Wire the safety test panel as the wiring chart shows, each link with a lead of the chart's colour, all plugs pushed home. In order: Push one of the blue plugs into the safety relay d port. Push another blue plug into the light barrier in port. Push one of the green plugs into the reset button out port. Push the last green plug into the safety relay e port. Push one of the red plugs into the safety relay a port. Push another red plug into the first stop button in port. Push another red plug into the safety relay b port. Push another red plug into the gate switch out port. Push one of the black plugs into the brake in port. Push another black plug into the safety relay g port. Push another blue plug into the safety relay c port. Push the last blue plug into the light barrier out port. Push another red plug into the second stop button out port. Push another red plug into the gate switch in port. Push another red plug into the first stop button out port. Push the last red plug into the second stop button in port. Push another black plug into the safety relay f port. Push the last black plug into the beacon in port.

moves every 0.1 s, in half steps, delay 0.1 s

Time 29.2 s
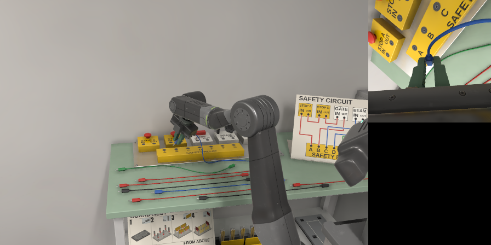C524 R497653545474590534569542442013e551579443

R534498521521478477500
R535498523521478477500
R535498523520476479500
R535498523521476480500
R535498523521476480500
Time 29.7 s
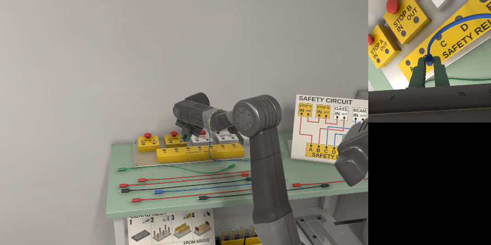C524 R506653551482587546588535467013e552578442

R533498522520476479500
R533498522520476479500
R533498522520478479500
R533502522520478479500
R532508521521476480500
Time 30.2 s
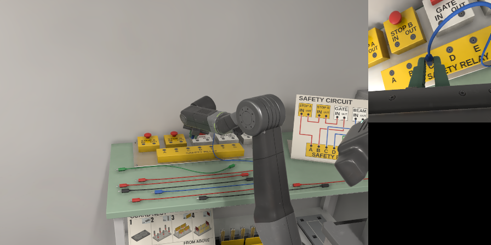C524 R515653558487580558598521493013e554578442

R531516519520476482500
R526520515519478481500
R519526511514484485500
R514530508511488490500
R508526502
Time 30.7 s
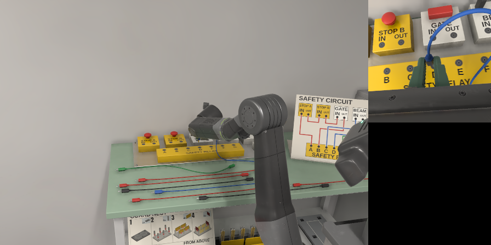C524 R522658563488572568599503515013e556578444

R503518499
R501508498
hold
hold
hold
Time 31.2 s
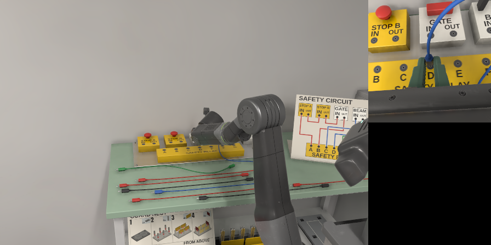C524 R523663564487571569598500518013e555579446

R501504498
R501508498
R501510498
R501508498
R501510498
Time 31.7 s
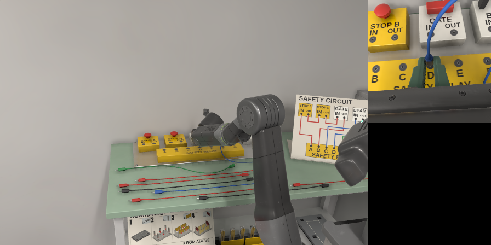C524 R523664564487571569598501518013e555579446

R501510498
hold
hold
hold
R501512498
R501520498
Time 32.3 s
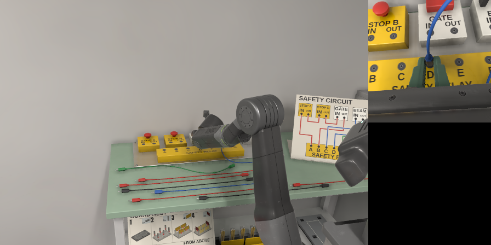C524 R523666564487570570598501518013e555579447

R501524498498500499500
R501526498
hold
R501514498
R501506498
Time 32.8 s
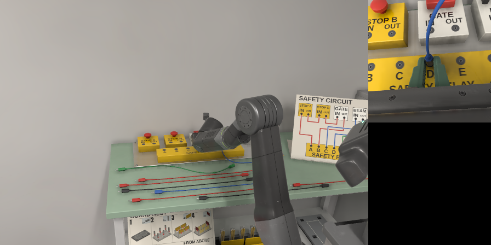C524 R523668564487570571598500518013e555580449

R501498498
R502496497
hold
hold
R502494497500500500510
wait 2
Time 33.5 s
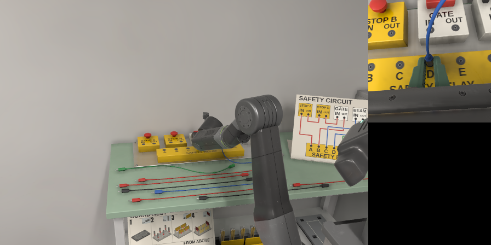C524 R523668564487571569598500518013e554580448

hold
hold
hold
R500496496
R502484489
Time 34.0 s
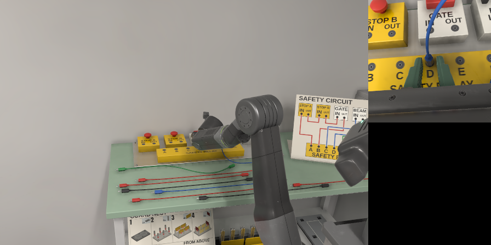C524 R523668564487571569598500518023e555580448

R504466477501498498500
R507446465500496496500
R509432454501490491500
R511424443502484485500
R514422438505480480500
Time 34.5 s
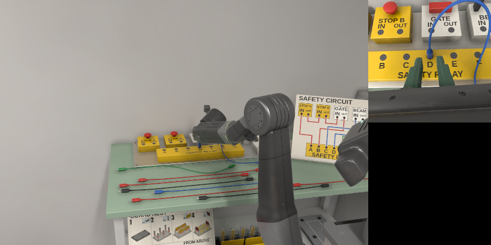C524 R524655555487571569597495523023e559575438

R517422438506476475500
R527430439504476474500
R544442442504476474500
R559460452501476475500
R569478462498476476500
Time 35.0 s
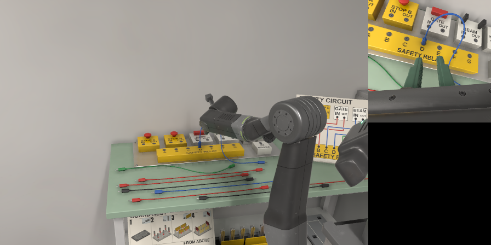C524 R532637539488571570586473543023e569570418

R564496478494480475500
R554510492486482473500
R542520504480486472500
R536526510477488472500
R535526512477488472500
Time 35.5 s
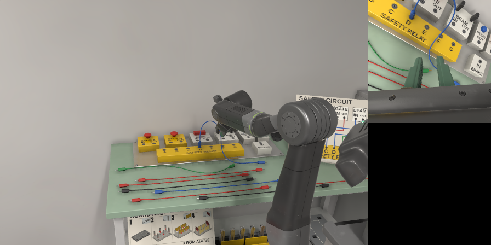C524 R547639536494580559569460561023e573569414

R537522513477488472500
R539520512477488472500
R539520512477488472500
R539520512477488472500
R539520512477488472500
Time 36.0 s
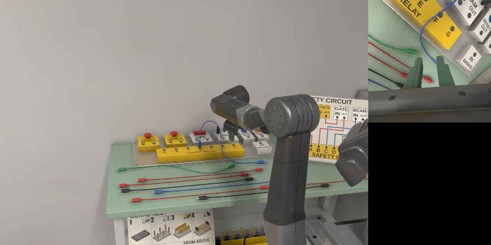C524 R557645539510591541550460577023e569571426

R538520511479488473500
R538520511480488472500
R538520511478488470500
R537520513477488472500
R538522511477488472500
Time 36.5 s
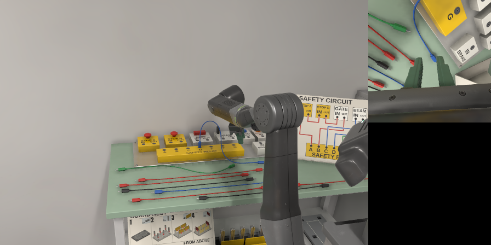C524 R567650543531592524531467589023e565575439

R534524509477488472500
R528530508477488472500
R524534507479488473500
R521536503480488472500
R521538503478488470500
